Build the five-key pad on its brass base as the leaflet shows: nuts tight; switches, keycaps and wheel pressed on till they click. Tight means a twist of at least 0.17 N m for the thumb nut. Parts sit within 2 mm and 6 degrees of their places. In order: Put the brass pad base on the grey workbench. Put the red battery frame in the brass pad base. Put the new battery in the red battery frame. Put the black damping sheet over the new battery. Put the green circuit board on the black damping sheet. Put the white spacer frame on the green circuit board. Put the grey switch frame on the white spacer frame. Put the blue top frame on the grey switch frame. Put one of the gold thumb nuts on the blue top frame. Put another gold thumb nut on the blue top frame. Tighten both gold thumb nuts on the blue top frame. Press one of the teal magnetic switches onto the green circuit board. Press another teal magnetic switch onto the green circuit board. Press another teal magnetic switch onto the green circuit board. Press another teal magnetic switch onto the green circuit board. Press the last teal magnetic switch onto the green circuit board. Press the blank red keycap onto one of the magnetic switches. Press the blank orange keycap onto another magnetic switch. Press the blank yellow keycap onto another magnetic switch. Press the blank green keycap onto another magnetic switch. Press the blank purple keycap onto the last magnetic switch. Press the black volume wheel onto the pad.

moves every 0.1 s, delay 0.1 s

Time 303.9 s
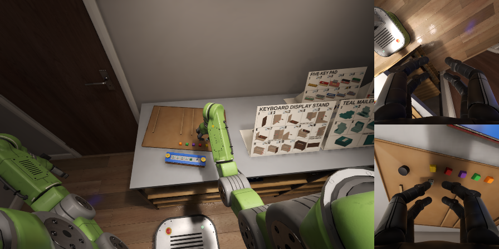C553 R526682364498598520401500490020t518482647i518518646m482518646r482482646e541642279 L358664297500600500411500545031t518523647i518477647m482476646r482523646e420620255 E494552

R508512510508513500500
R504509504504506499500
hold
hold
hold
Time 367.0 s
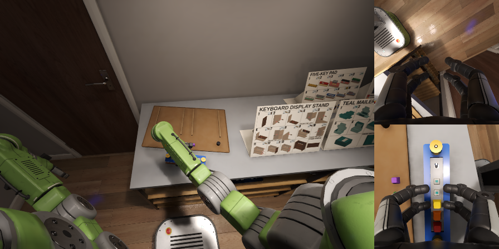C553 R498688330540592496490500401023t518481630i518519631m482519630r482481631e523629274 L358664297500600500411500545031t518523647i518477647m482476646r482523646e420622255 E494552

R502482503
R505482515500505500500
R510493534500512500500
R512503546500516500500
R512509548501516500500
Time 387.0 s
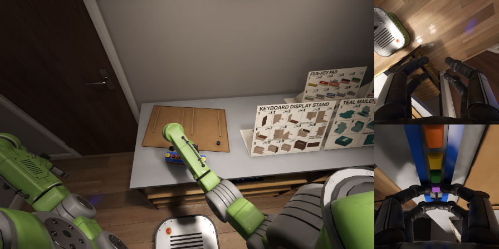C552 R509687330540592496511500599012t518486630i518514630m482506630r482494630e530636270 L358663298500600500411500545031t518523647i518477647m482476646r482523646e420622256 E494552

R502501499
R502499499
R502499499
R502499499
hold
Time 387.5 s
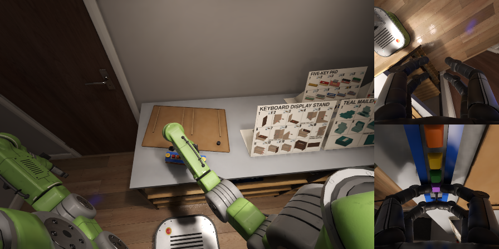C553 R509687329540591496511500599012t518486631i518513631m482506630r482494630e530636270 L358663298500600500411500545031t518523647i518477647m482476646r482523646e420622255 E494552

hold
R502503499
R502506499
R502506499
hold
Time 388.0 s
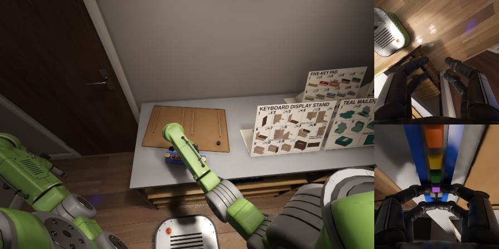C552 R509687330540591496511499599012t518486630i518514630m482506630r482494630e530636270 L358663298500600500411500545031t518523647i518477647m482476646r482523646e420622256 E494552

hold
R502502499
R502499499
R502498499
hold
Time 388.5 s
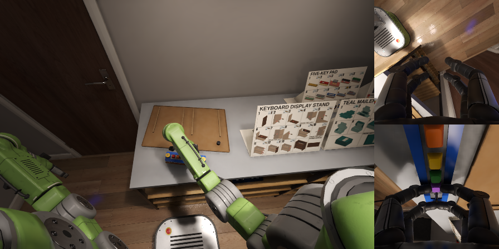C553 R509687329540592496511500599012t518486631i518513630m482506630r482494630e530636270 L358663298500600500411500545031t518523647i518477647m482476646r482523646e420622256 E494552

hold
hold
R501504499
R501507499
R502507499
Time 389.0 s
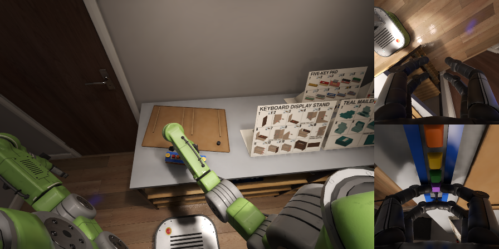C553 R509687329541591496511500599012t518486631i518513630m482506630r482494630e530636270 L358663297500600500411500545031t518523647i518477647m482476646r482523646e420622256 E494552

hold
hold
hold
R501502499t500503500i500497499
hold
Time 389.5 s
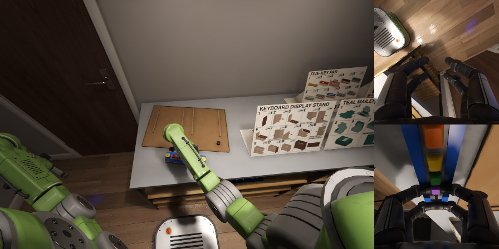C553 R509688329540591496511500599006t518488629i518510629m482508630r482492630e530637270 L358663298500600500411500545031t518523647i518477647m482476646r482523646e420622256 E494552

hold
R501500499m500495498r500505498
R501498499
Ri500496499
Rt500503499
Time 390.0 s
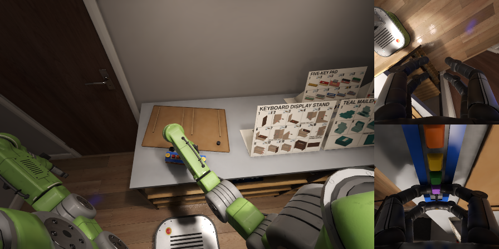C553 R510688329540591496511500599006t518489630i518511629m482506630r482494630e530636270 L358663298500600500411500545031t518523647i518477647m482476646r482523646e420622256 E494552

Rr500506497
Rm500494497
hold
R501503499t500503498
R501505499i500495498
R501504499
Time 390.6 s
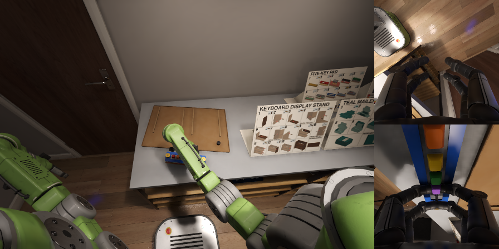C553 R509688329541591496511500599005t518489630i518510629m482508631r482493631e530637270 L358663298500600500411500545031t518523647i518477647m482476646r482523646e420622256 E494552

hold
Rt500504499
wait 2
R501501499
R501499499
R501499499
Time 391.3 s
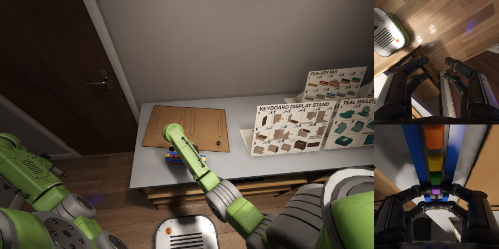C552 R509688329540591496511500599005t518489630i518510630m482506630r482494630e530637270 L358663298500600500411500545031t518523647i518477647m482476646r482523646e420622256 E494552

hold
R502499499
hold
Ri500496498
Rt500501499i500499499m500500499r500500499
Rt500495500i500505500m500508500r500492500
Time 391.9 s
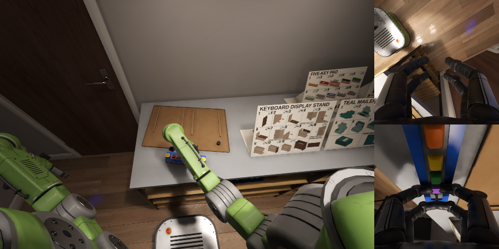C553 R509688329540591496511500599005t518489630i518511630m482505630r482495630e530636270 L358663297500600500411500545031t518523647i518477647m482476646r482523646e420622255 E494552

Rt500492501i500508501m500514501r500486501
Rt500491502i500509501m500513501r500487501
R500498499
Rr500496500
Ri500509503
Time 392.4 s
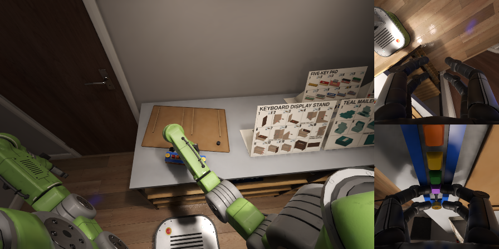C553 R510688329541591496511500599009t518487629i518512628m482519631r482481631e529636269 L358663297500600500411500545031t518523647i518477647m482476646r482523646e419622255 E494552

Rt500493503
Rt500494502
Rt500498500i500502501
hold
Ri500499500
hold
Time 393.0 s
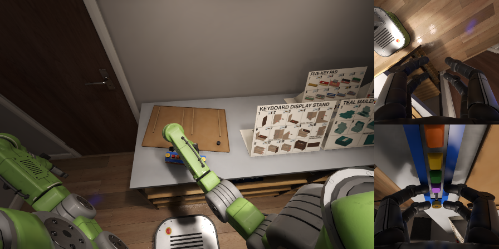C552 R509687329540591496511500599024t518480631i518520631m482520631r482481631e530636270 L358663298500600500411500545031t518523647i518477647m482476646r482523646e420622256 E494552

R501499499t500501500
R502489499
R506479502
R520481512500500502500
R535490522500500503500
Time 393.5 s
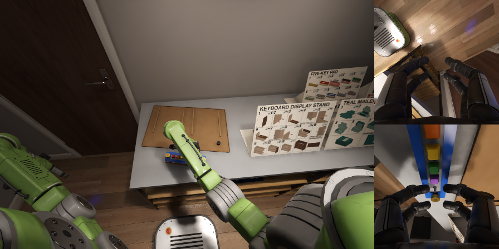C553 R511682330540592496510500599023t518481631i518519631m482520631r482481631e530633270 L358663297500600500411500545031t518523647i518477647m482476646r482523646e420622255 E494552

R545499529500500503500
R550505532500500504500
R551507532501501504500
R550507531502500504500
R547506529502500503500
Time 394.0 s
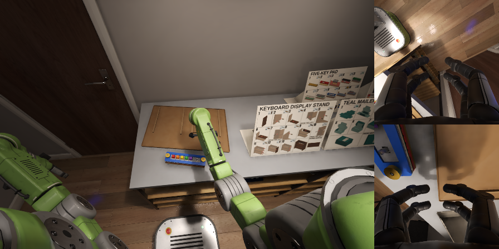C553 R536683347533594495512501599022t518481631i518519631m482520631r482481631e537636276 L358663297500600500411500545031t518523647i518477647m482476646r482523646e419622255 E494552

R541507526501500503500
R529511518501500502500
R516513510
R507508504
R502502500
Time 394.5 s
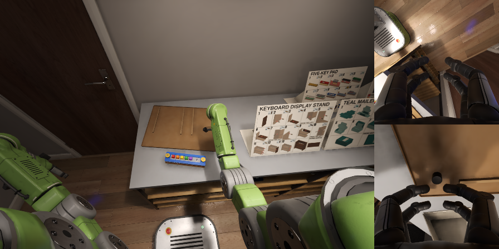C553 R551689357529596495512501599022t518481631i518519631m482520631r482481631e542637283 L358663297500600500411500545031t518523647i518477647m482476646r482523646e419622255 E494552

Re501491497
hold
hold
hold
hold
hold
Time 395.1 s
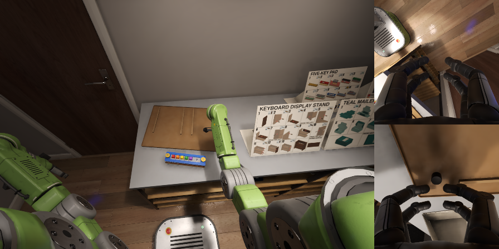C553 R551689357530595496511500599022t518481631i518519631m482520631r482481631e543637283 L358663297500600500411500545031t518523647i518477647m482476646r482523646e419622255 E494552

hold
R500499499
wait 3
R501505499t500496500i500504500m500503500r500496500
R500510499
R500512499500500501500r500497500
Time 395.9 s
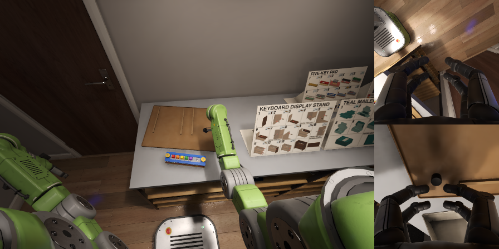C553 R551690357530595496512500599026t518479631i518521631m482521631r482479631e543637283 L358663297500600500411500545031t518523647i518477647m482476646r482523646e419622255 E494552

R501511499
R502509499
R501506499
R501504499
hold
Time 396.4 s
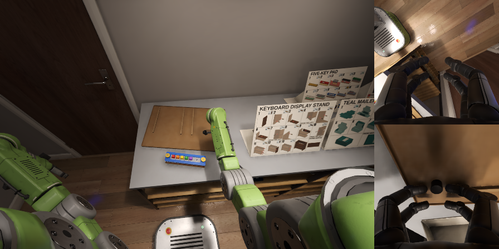C553 R551695357529596496511501599030t518477631i518523631m482523631r482477631e543638283 L358663297500600500411500545031t518523647i518477647m482476646r482523646e419622255 E494552

hold
Rt500505500i500497500m500497500r500503500
Rt500507500i500495500m500495500r500505500
Ri500495500m500495500r500505500
Ri500495500m500495500r500505500
Rt500499500i500498500m500495500r500505500
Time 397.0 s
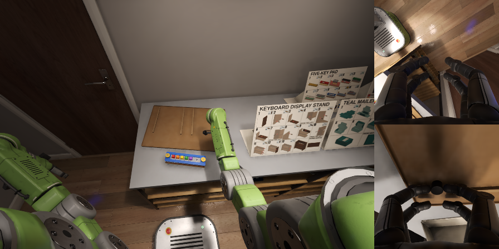C553 R551696357529596496511500599020t518483631i518519631m482518631r482481631e543639283 L358663297500600500411500545031t518523647i518477647m482476646r482523646e419622255 E494552

Rt500497500i500500499m500495500r500505500
Rt500497500m500495500r500505500
Rm500495500r500505500
Rm500495500r500505500
Rm500495500r500505500
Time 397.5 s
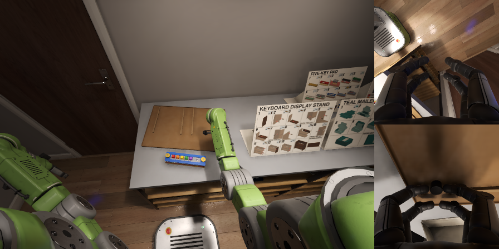C553 R551696357529596496511500599023t518480631i518519630m482511631r482488631e543639283 L358663297500600500411500545031t518523647i518477647m482476646r482523646e419622255 E494552

Rm500495500r500505500
Rm500495500r500505500
Rt500504499i500497499m500497498r500503498
Rt500507498i500493498m500495496r500505496
Rt500505500i500497501m500497499r500503499
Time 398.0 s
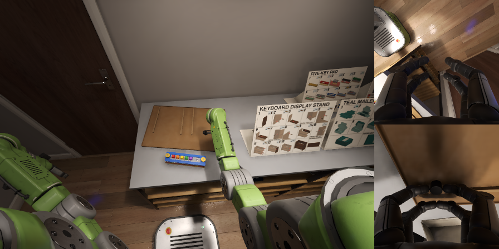C553 R551696357529596496511500599020t518482630i518518630m482506631r482493631e543639283 L358663297500600500411500545031t518523647i518477647m482476646r482523646e419622255 E494552

Rt500502500i500499500m500498499r500502499
R500498499t500503499i500496498m500495498r500505498
R501495499t500505497i500493496m500492495r500508495
R501490499
R500485499t500506497i500492496m500491495r500509495
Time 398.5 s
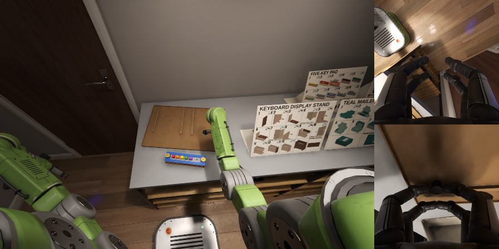C553 R551694357529596496511500599017t518484631i518517630m482506630r482494630e543638283 L358663297500600500411500545031t518523647i518477647m482476646r482523646e419622255 E494552

R493483493i500492497
R482482483
R472484474
R464487467
R460488464
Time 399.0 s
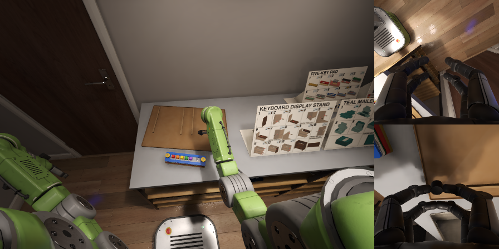C553 R542685349529596497511500599017t518484630i518517630m482506630r482494630e541638278 L358663297500600500411500545031t518523647i518477647m482476646r482523646e419622255 E494552

R459489463
R461490465
R465492469
R472496475499500500500
R482504483
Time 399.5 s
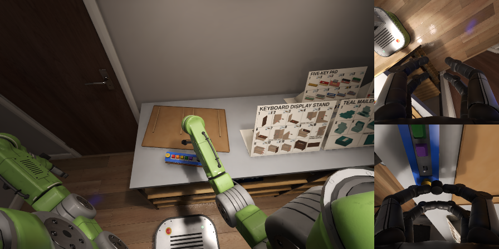C553 R521680331529596497511499599017t518484630i518517630m482506630r482494630e537636266 L358663297500600500411500545031t518523647i518477647m482476646r482523646e420622256 E494552

R491507490
R497504496
hold
hold
hold
R501502499
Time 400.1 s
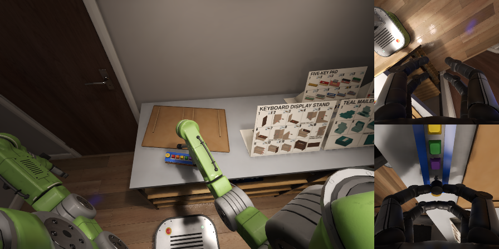C553 R517682328529596497511500599017t518484630i518517630m482506630r482494630e537637264 L358663297500600500411500545031t518523647i518477647m482476646r482523646e420622255 E494552

R501505498
R501507498
R501506499
R501504500
R500502500
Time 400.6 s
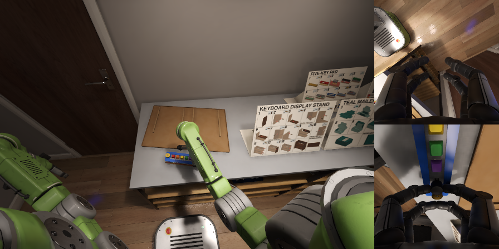C553 R517685328529596496511500599017t518484630i518517630m482506630r482494630e537639264 L358663297500600500411500545031t518523647i518477647m482476646r482523646e420622255 E494552

hold
R501500498
R502500498
R502501499
R502501500
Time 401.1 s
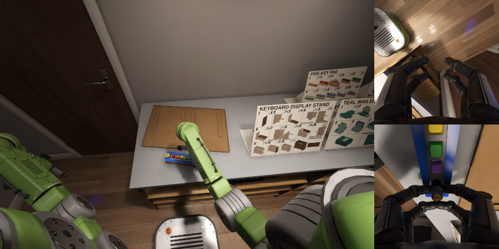C553 R517685328529596497511500599016t518485630i518517630m482505631r482494631e537639264 L358663297500600500411500545031t518523647i518477647m482476646r482523646e420622255 E494552

R501500500
R500501500
R501502499
hold
R501501499
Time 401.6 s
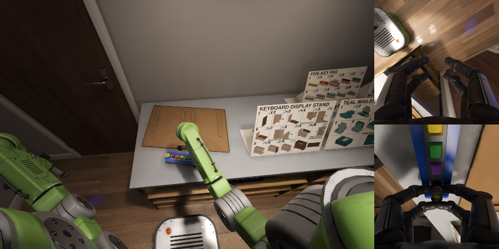C553 R517686328529596497511500599017t518485630i518517630m482506631r482494631e537640264 L358663298500600500411500545031t518523647i518477647m482476646r482523646e420622256 E494552

hold
hold
hold
hold
Rt500509496i500487494m500486492r500514492
Rt500514492i500480489m500480486r500520486
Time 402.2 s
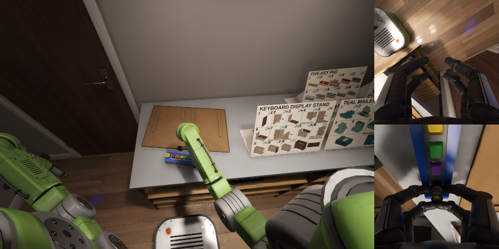C553 R517687328529596497511500599017t518485630i518517630m482505631r482494631e537640264 L358663297500600500411500545031t518523647i518477647m482476646r482523646e420622255 E494552

R501502499t500515491i500479487m500479484r500521484
R501504499i500478487m500478484r500522484
R501506499
R501507499
hold
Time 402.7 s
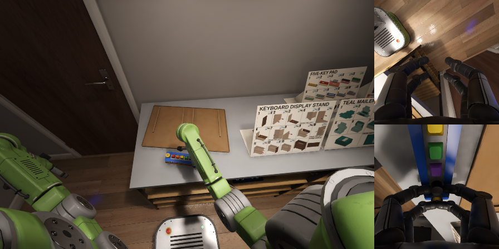C552 R517687328529596497511500599016t518485630i518517629m482505631r482494631e537641264 L358663298500600500411500545031t518523647i518477647m482476646r482523646e420622256 E494552

hold
hold
R501502499
R501498499
hold
R501498499
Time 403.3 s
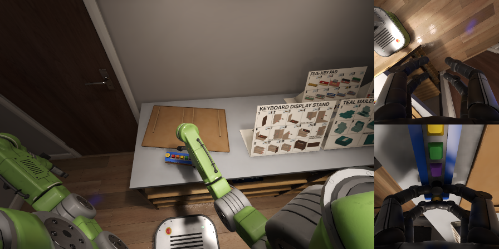C553 R517687328529596497511500599016t518485630i518517630m482505631r482494631e537640264 L358663298500600500411500545031t518523647i518477647m482476646r482523646e419622256 E494552

hold
hold
Rt501511493i500483491m500483488r500517488
Rt500504498i500494498m500493497r500507497
Rt500499500i500500501m500500501r500500501
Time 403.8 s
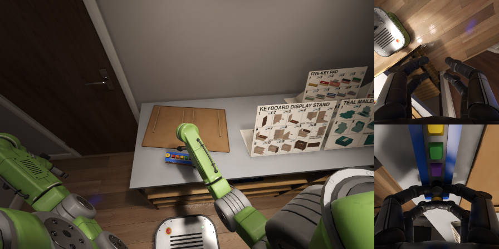C553 R517687328529596497511500599016t518485631i518517630m482505631r482494631e537640264 L358663297500600500411500545031t518523647i518477647m482476646r482523646e420622255 E494552

Rt500499500i500501500m500501500r500499500
Rt500498499i500502499m500502499r500498499
Rt500498499i500502499m500502499r500498499
Rt500495500i500505499m500507499r500493499
Rt500490501i500511500m500517499r500484499
Rt500493501i500509500
